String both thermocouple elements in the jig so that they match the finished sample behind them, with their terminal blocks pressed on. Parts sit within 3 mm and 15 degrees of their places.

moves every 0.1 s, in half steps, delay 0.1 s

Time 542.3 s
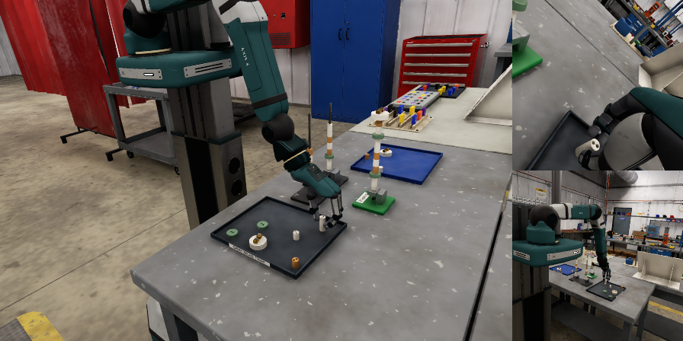C525 R532611416500600500574500433016t515531624i521563625m504560625e481478457

Rt500503500i500497500m500495500
Rt500503500i500497500m500495500
Rt500504500i500496500m500495500
Rt499499500m500499500
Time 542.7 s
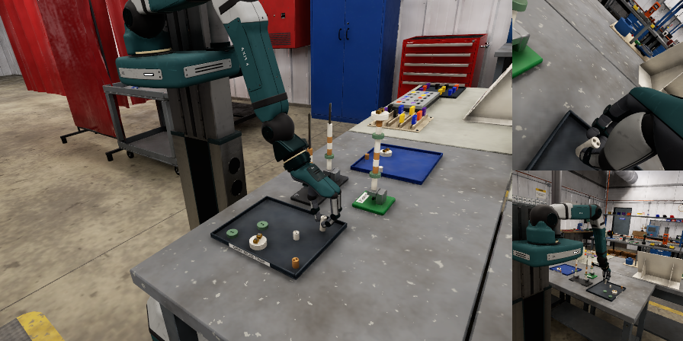C525 R532611416500600500574500433008t516534624i521560625m504555626e481478457

Rt499500500i500500501m500499499
Rt500505499i500499500m500498499
Rt501509498i500497499
Rt500507498m500497499
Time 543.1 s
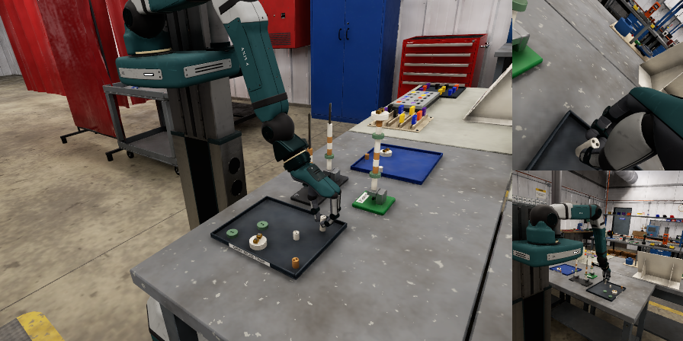C525 R532611416500600500574500433007t515535624i521559626m504554625e481478457

Rt500507498i500495498m501496499
R500496500t500504499i499496499m501497499
R500484500
R500470500m500498499
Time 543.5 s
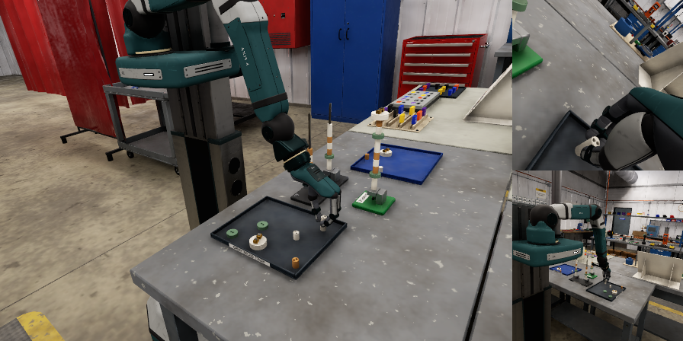C525 R532610416500600500574500433005t515535624i521559626m504553625e481476457

R500454500
R500440500
R501432501
R501428501t500505499
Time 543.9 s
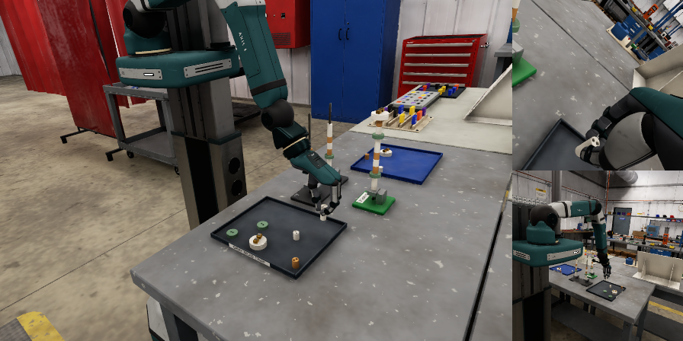C525 R532599416500600500574500433005t515535624i521559626m504553625e479466459

R499426501
R497424500t500506498
R499424499t500507498i500496498m500497499
R500426500
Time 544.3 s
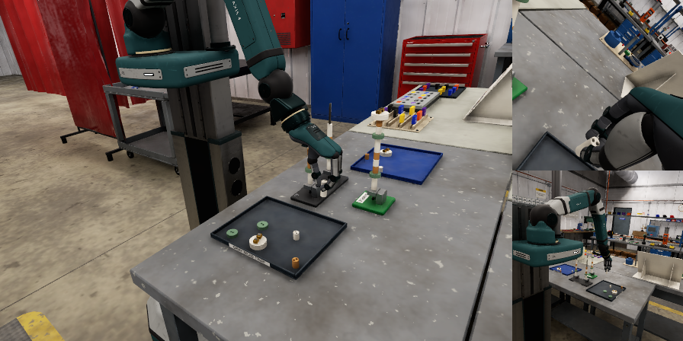C525 R532583416500600500574500433005t515535624i521559626m504553625e475452463

R500426500
R500424500
R500424500
R499426501
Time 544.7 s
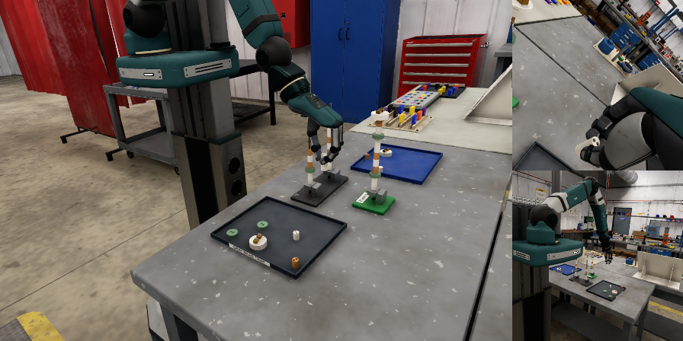C525 R532567416500600500574500433005t515535624i521559625m504552626e469441468

R500426500
R500426500
R501436501
R501446501
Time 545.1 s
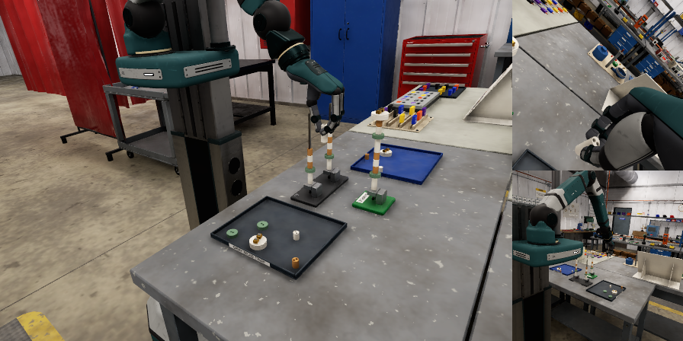C525 R532551416500600500574500433005t515535624i521559625m504552626e464432473

R501460499
R500472500
hold
R500496500
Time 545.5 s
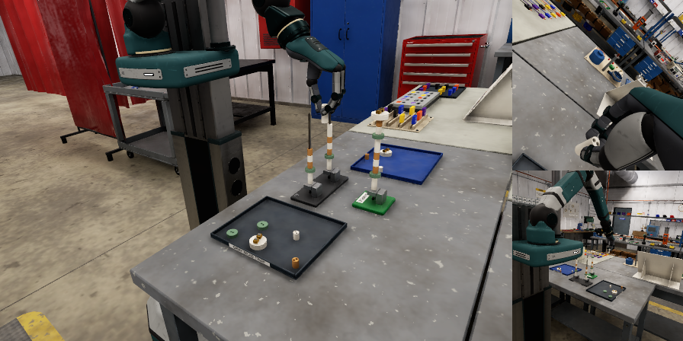C525 R532543416500600500574500433005t515535624i521559625m504552626e461429475

hold
hold
B499500500
B490500500
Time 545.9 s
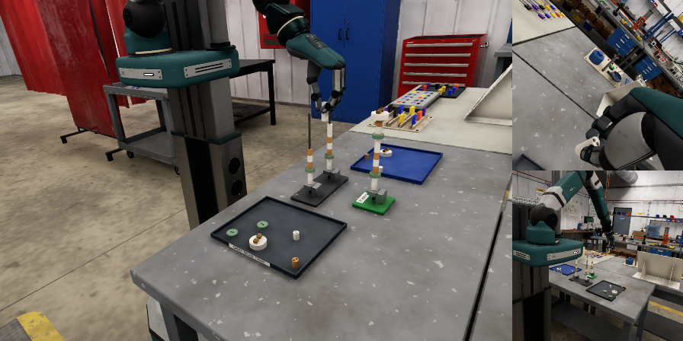C525 R532543416500600500574500433005t515535624i521559625m504552626e461429475

B476500500
B462500500
B455500500
B456500500
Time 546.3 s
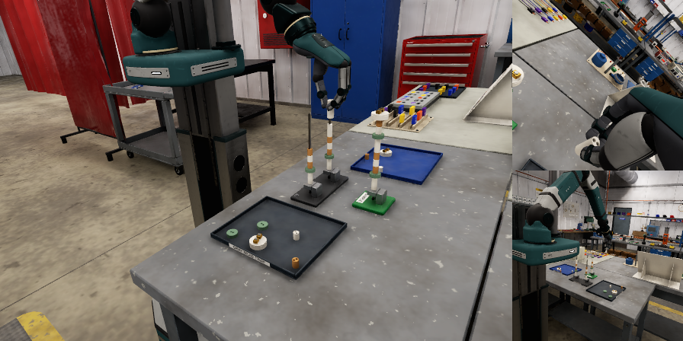C525 R539543425500600500574500433005t515535624i521559625m504552626e470429487

B467500500
B483500500
hold
hold
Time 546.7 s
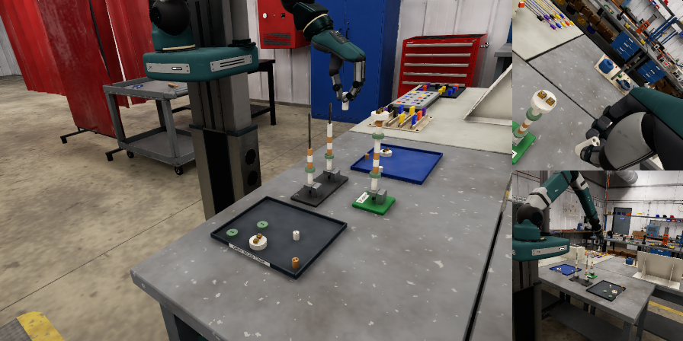C525 R547543435500600500574500433005t515535624i521559625m504552626e476429494

hold
hold
hold
hold
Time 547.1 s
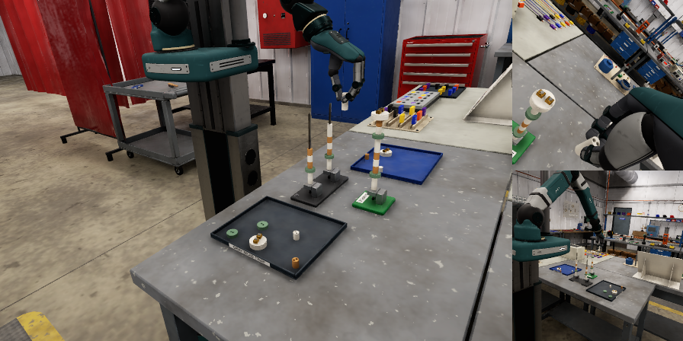C525 R547543435500600500574500433005t515535624i521559625m504552626e476429494

R490500510i500497499m500497498
R484500524500498500500
R477500537
R470502544499496501500
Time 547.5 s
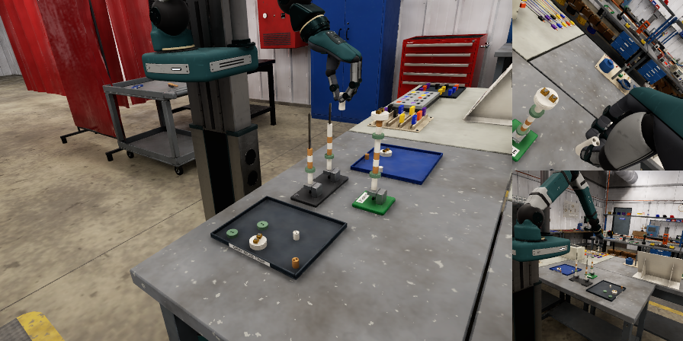C525 R544543438500600500574500433005t515536624i521559625m504552625e474427496

R466502551499494501500
R463502556500494500500
R461502558500496500500
R461504555500496500500
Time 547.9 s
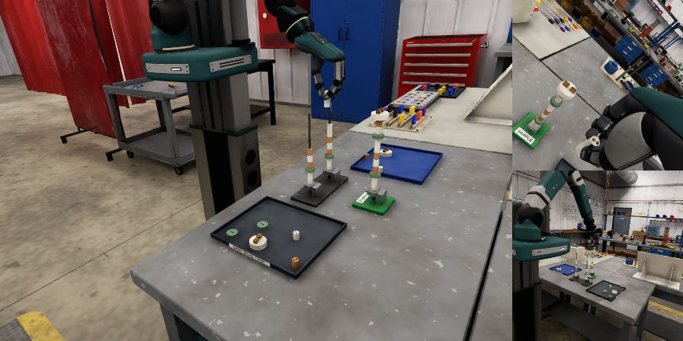C525 R536544449500600499577500436004t515536624i521559625m504551625e470422501

R467506549499494501500
R474510539
R486514523
R494518508501500501500
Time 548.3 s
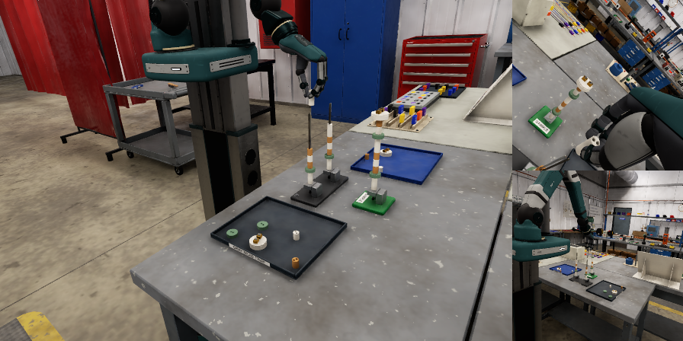C525 R530545458500600498579499439004t515536624i521559625m504551625e467419504

R501512501
hold
R500500500
hold
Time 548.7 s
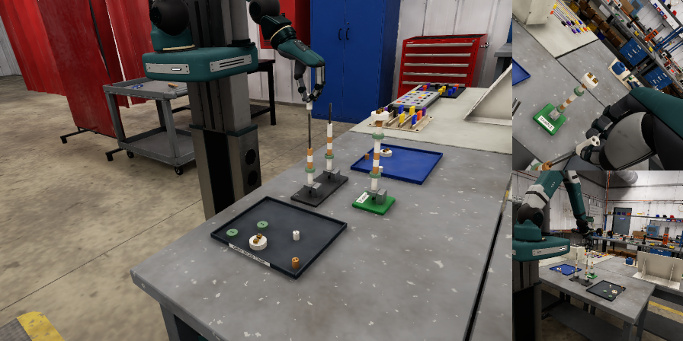C525 R530547459499600499579500439004t515536624i521559625m504551625e468420504

hold
R500504500
R500506500501502499500
R500508500501504499500
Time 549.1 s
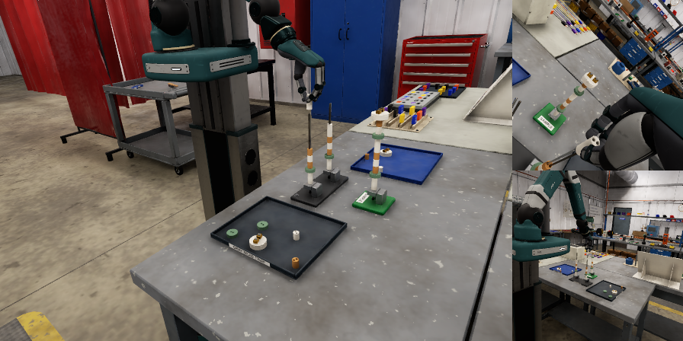C525 R530548458499600499579500438004t515536624i521559625m504551625e469421503

R499508499
hold
Rt499506498i500496499
R500500500
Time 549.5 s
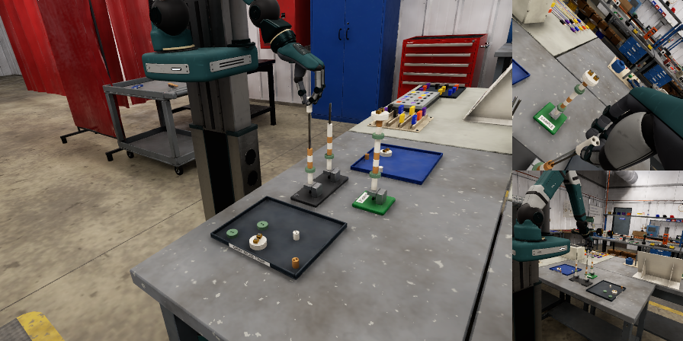C525 R530549458500600500578500437004t515536624i521559625m504551625e470421503

hold
hold
hold
R501500501
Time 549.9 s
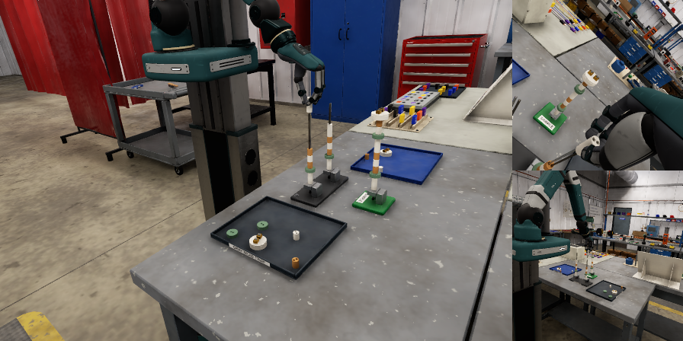C525 R530549458500600500578500437004t515536624i522559625m504551625e470421502

R501502501
R500504500
R500504500
R499504501
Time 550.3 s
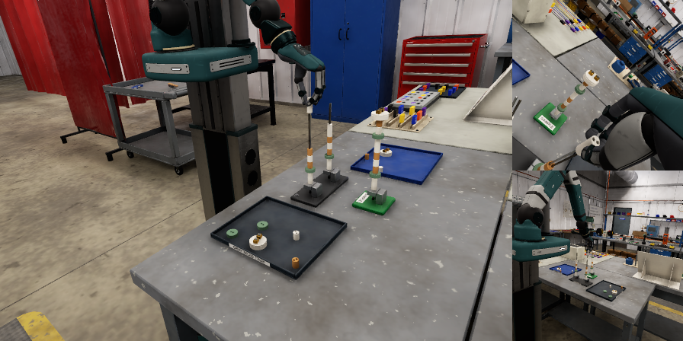C525 R530550458500600500578500437004t515536624i522559625m504551625e470422502

R499504501
R500504500
R500504500
hold
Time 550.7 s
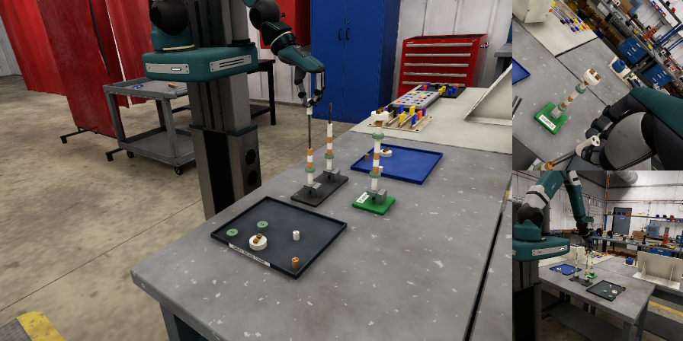C525 R530551458500600500578500437004t515536624i522559625m504551625e471422502

R499502501
R500502500
hold
hold
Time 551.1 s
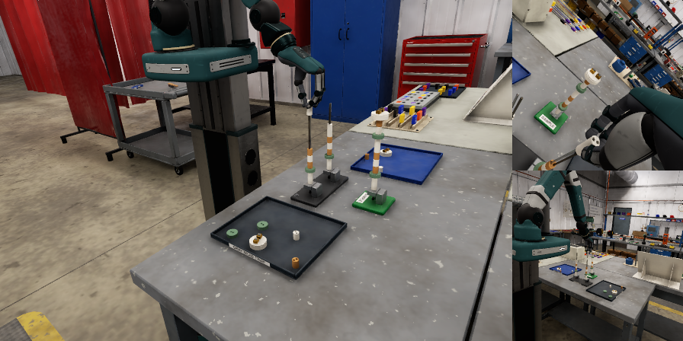C525 R530551458500600500578500437004t515536624i522559625m504551625e471422501

hold
R499502501
R499506501
R500510500
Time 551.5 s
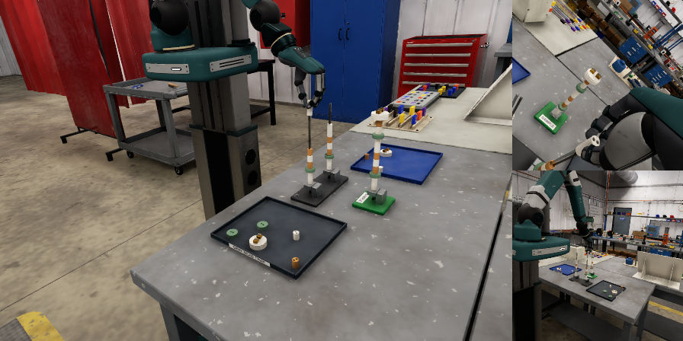C525 R530552458500600500578500437004t515536624i522559625m504551625e471423501

R500512500
R500514500
R500516500t501506498
R500516500
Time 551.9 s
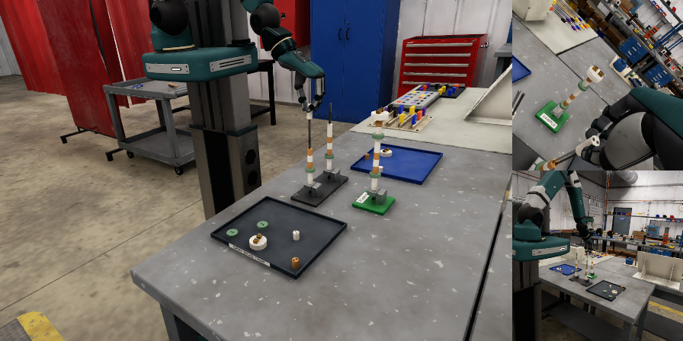C525 R530555458500600500578500437004t515536624i522559625m504551625e473424500

R500514500
R500516500
R501516501
R501514501
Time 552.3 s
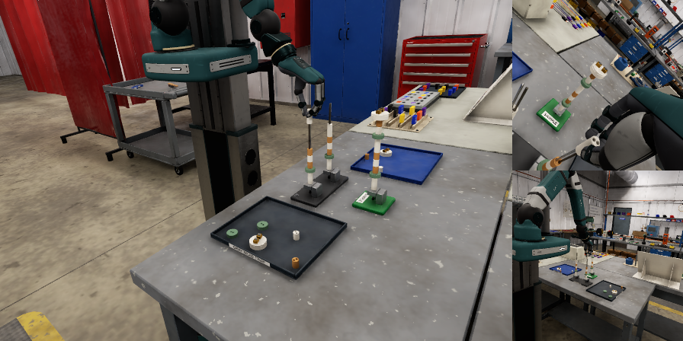C525 R530558458500600500578500437004t515536624i522559625m504551625e475427498

R500510500
R500508500
R500506500
hold
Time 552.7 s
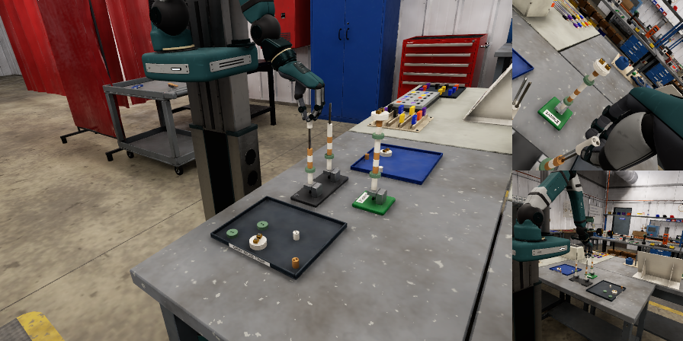C525 R530560458500600500578500437004t515536624i522559625m504551624e476428497

hold
hold
Rt500503499i499498499m500499499
Rt500499500i500499500m500499500
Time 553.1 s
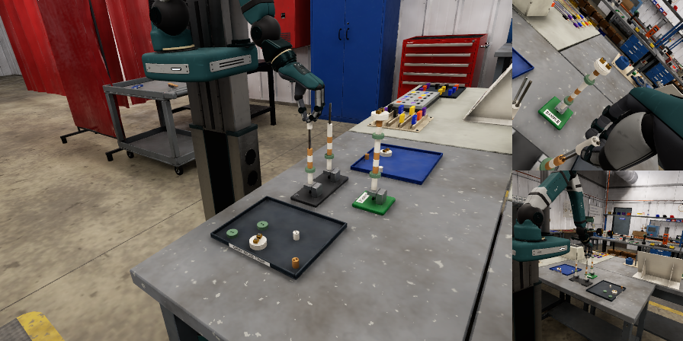C525 R530560458500600500578500437004t515536624i522559625m504551624e477428497

Rt500498500i500502500m500502500
Rt500496500i500504500m500505500
Rt500490500i500511500m500513500
Rt500489500i500511500m500519500
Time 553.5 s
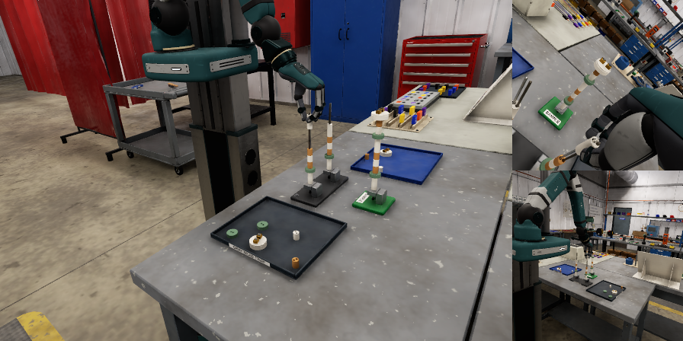C525 R530560458500600500578500437011t515532624i521562625m504555624e477428497

Rt500493500i500506500m500513501
Rt500498500
hold
Rm501500500
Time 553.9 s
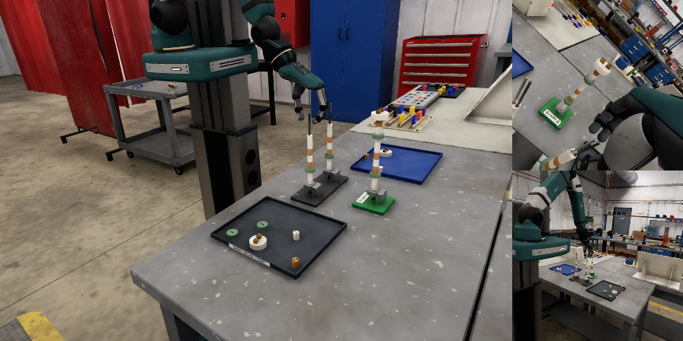C525 R530560458500600500578500437031t515524624i522570625m504570625e477428497

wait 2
R501484501
R500466500t500499500m500501500
R494448497500502500500
R487440490500504500500i500501500
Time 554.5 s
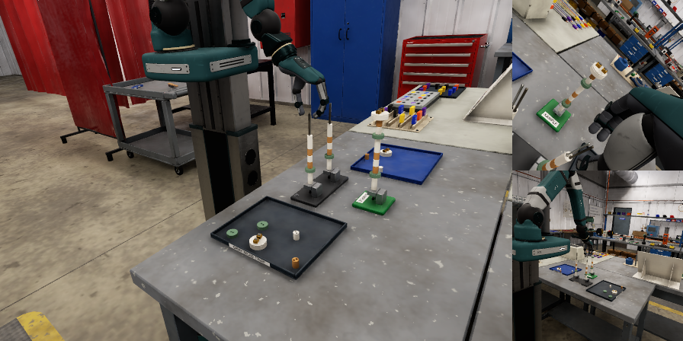C525 R530554458500600500578500437032t515523624i522570625m504571625e472424500

R468454473500510500500
R447474457500516500500
R437490447500520500500
R434496444500520500500t500499500m500501500
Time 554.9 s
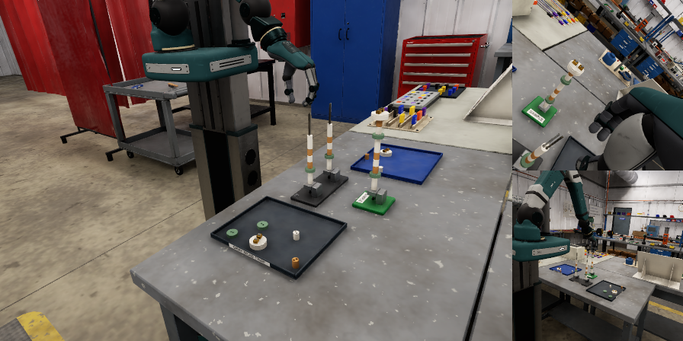C525 R520547450501600500570499429033t515523624i522571625m504571625e464419501

R433500446500520500500
R430500446500520500500i500501500
R428500444500520500500
R430498443501520501500t500499500
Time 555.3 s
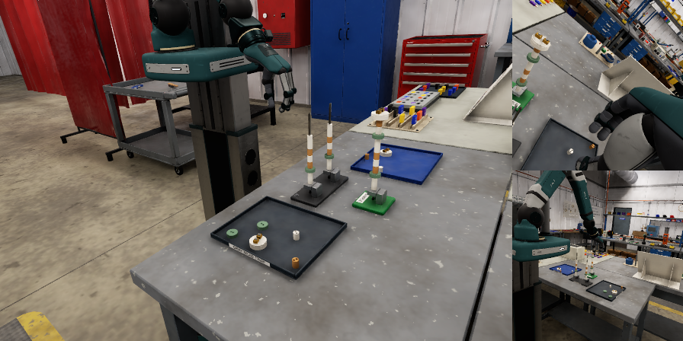C525 R506547439501600500559499419034t515522624i522572625m504572625e459419497

R430498443501520501500
R430500443499520501500m500501500
R428502444499520501500
R428502444500520500500t500499500i499501500
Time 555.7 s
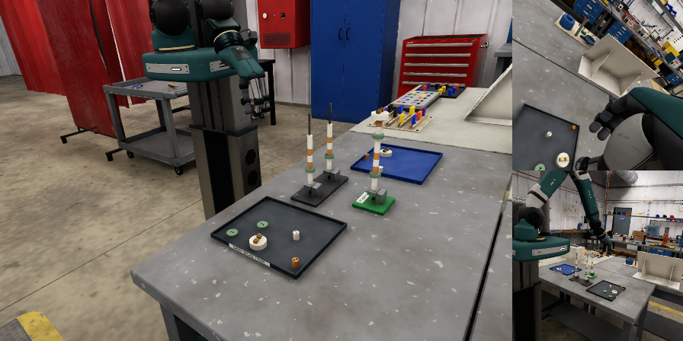C525 R492547427500600500546500411035t515522624i522572625m504572625e454420493

R430504446500520500500
R434512447499518501500i500501500m500501500
R449538460499512501500
R468564476499508501500t500499500i500501500
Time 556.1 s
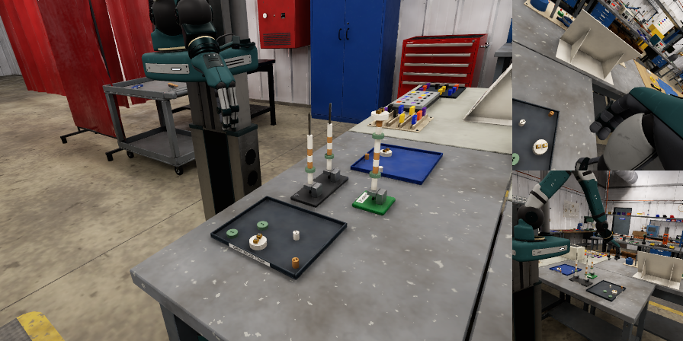C525 R479551417500600500534500406037t515521624i521573625m504573625e450423486

R483580491
R494584497m500501500
R497584500
R497584500t501499500i500501500
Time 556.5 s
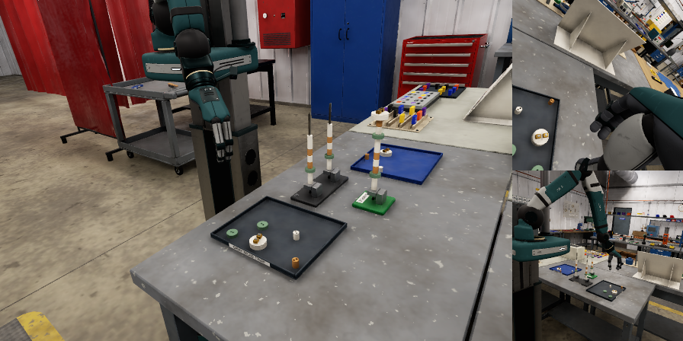C525 R477569416500600500532500405038t515520624i521574625m504574625e454434473

R499584501
R500584503t500499500
R500584500
R500582500t500499500m500501500
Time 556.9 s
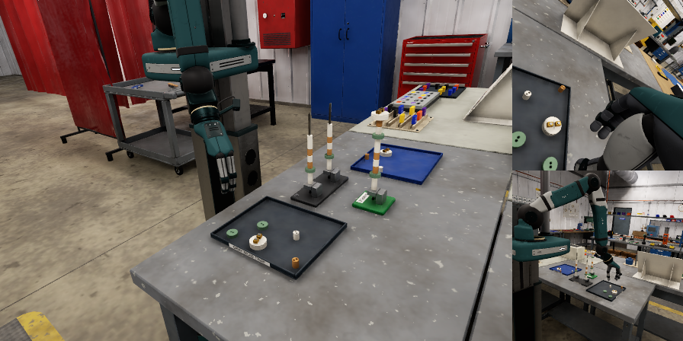C525 R477587416500600500533500405040t515519624i521575625m504574625e457449462

R500572500
R500560500
R499544501
R499528501
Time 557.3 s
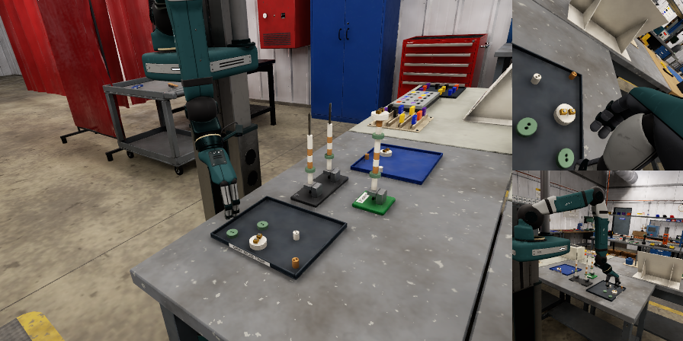C525 R477601416500600500533500405041t515519624i521575625m504575625e459461457

R499514501
hold
hold
R503504500
R503510500t500501500i500499500m500499500
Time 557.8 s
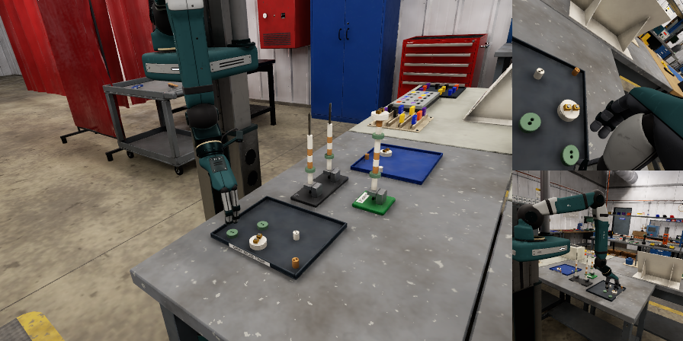C525 R477603416500600500533500405041t515519624i521575625m504575625e460463456

R503516500500500500500
R503520503
R503524503t500505500i500497500m500498500
R501526501t500500501i501500500m500499500
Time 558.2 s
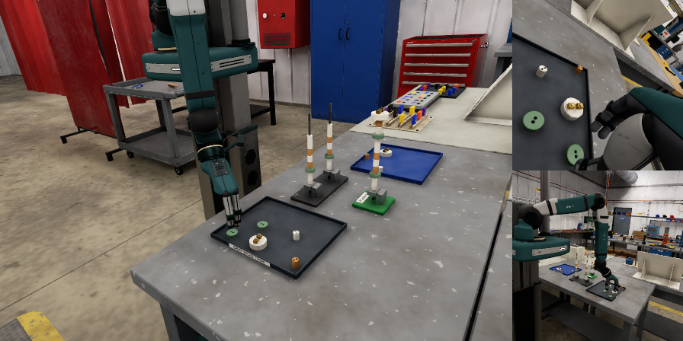C525 R478606416500600500533500405039t515520624i521574625m504574625e460467455

R501528501t500504500i500498500m500498500
R503528503t499500500i500499500
R501524501500500500500t500500499
R499520501t500499500m500499500
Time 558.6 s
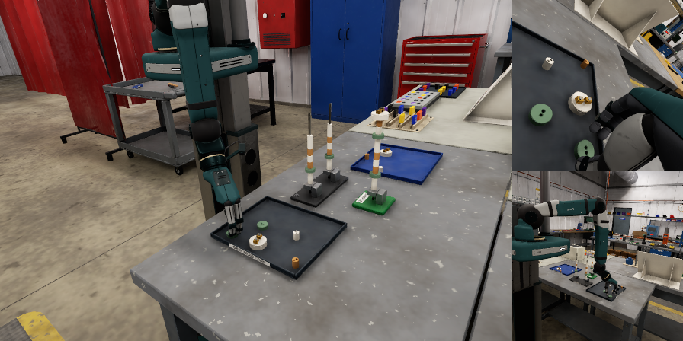C525 R478613416500600500533500406034t515523624i521572625m504572625e461473453

R499514499
R500510500
hold
hold
